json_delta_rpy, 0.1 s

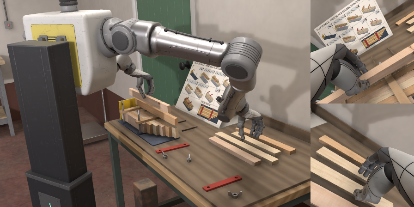R 473 -512 88, 6 9 -99, 88 -47 1, 40, tips 14 23 134, 24 79 135, 7 79 135, -11 79 131. L 532 31 190, -4 -9 -100, -88 48 -1, 12, tips 16 -35 134, 25 -64 135, 6 -64 135, -12 -63 131. Base. Camera -906 -996 716, 79 54 -31, 54 -84 -8

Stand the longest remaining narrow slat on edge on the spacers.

{"right": {"position": {"x": 0.1, "y": -0.1, "z": -0.7}}, "left": {"position": {"x": -0.1, "y": 0.5, "z": 0.0}, "grip": 0.00, "thumb": {"thumb_x": -1.1, "thumb_y": 0.3, "thumb_z": 0.1}}}
